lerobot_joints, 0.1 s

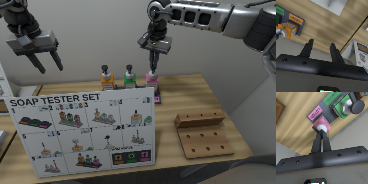R joints 91 38 -93 77 -89 87 83, 534 -225 201, 1 0 -100, 69 72 0, 7. L joints 96 27 -93 67 -85 92 39, 555 168 252, 0 0 -100, 2 100 0, 50. Torso joints 485. Base. Head -17 49. Camera 113 -23 535, 63 -20 -75, -30 -96 0
{"right_j1.pos": 90.9, "right_j2.pos": 38.0, "right_j3.pos": -93.2, "right_j4.pos": 76.8, "right_j5.pos": -89.1, "right_j6.pos": 87.4, "right_j7.pos": 82.8, "right_grip.pos": 6, "left_j1.pos": 96.2, "left_j2.pos": 26.9, "left_j3.pos": -92.5, "left_j4.pos": 67.2, "left_j5.pos": -85.1, "left_j6.pos": 92.3, "left_j7.pos": 39.3, "left_grip.pos": 46, "t1.pos": 484.6, "forward.pos": 0.0, "left.pos": 0.0, "turn_left.pos": 0.0, "pan.pos": -17.2, "tilt.pos": 48.7}

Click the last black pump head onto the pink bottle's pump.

{"right_j1.pos": 90.8, "right_j2.pos": 38.1, "right_j3.pos": -93.3, "right_j4.pos": 77.0, "right_j5.pos": -89.1, "right_j6.pos": 87.4, "right_j7.pos": 82.8, "right_grip.pos": 8, "left_j1.pos": 96.2, "left_j2.pos": 26.8, "left_j3.pos": -92.5, "left_j4.pos": 67.1, "left_j5.pos": -85.0, "left_j6.pos": 92.4, "left_j7.pos": 39.3, "left_grip.pos": 46, "t1.pos": 484.2, "forward.pos": 0.0, "left.pos": -0.1, "turn_left.pos": 0.0, "pan.pos": -17.2, "tilt.pos": 48.7}
